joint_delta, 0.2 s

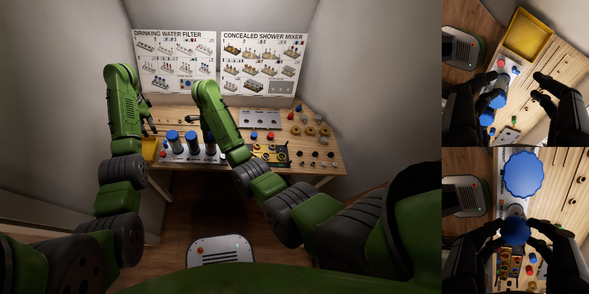R joints -21 28 12 72 122 145 144, 562 -13 172, 0 0 -100, 100 -2 0, 38, tips 19 -27 146, 18 28 146, -18 26 146, -18 -26 146. L joints 5 22 41 47 125 141 -40, 611 244 216, 0 0 -100, 94 33 0, 58, tips 19 37 147, 18 -37 146, -18 -37 147, -18 36 146. Torso joints 835. Base. Camera 104 -7 846, 50 -6 -86, -12 -99 0

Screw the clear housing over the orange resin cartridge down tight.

R497505491504495505576485t499521492i501469488m501472489r501529489 L500499501500500501499501t500500500i500499500m500500500r500500500 B500500500
